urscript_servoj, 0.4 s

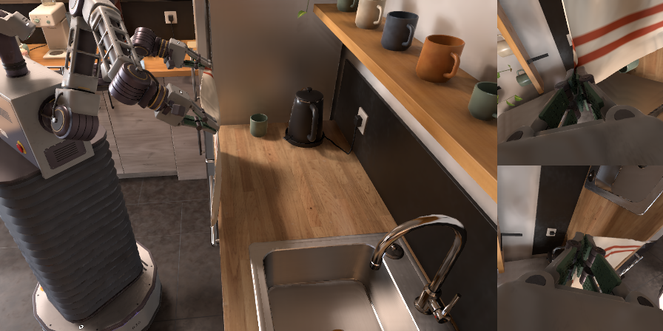R joints 148 -14 75 132 84 73 -9, 222 -663 404, 66 -44 -61, -50 34 -79, 2. L joints 74 -14 -57 90 25 -74 -51, 536 -340 392, 65 -65 -39, -28 27 -92, 2. Torso joints 385. Camera -359 -1255 898, 62 49 -61, 63 -78 1
servoj([2.5887, -0.2504, 1.3163, 2.3028, 1.4641, 1.2765, -0.1577]) # right
rq_move(251) # right
servoj([1.2936, -0.2387, -0.9987, 1.5684, 0.4422, -1.2842, -0.8831]) # left
rq_move(251) # left
set_torso([0.385])

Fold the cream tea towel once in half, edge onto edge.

servoj([2.5882, -0.2504, 1.3162, 2.3020, 1.4626, 1.2766, -0.1564]) # right
rq_move(255) # right
servoj([1.2940, -0.2391, -0.9982, 1.5676, 0.4433, -1.2852, -0.8837]) # left
rq_move(255) # left
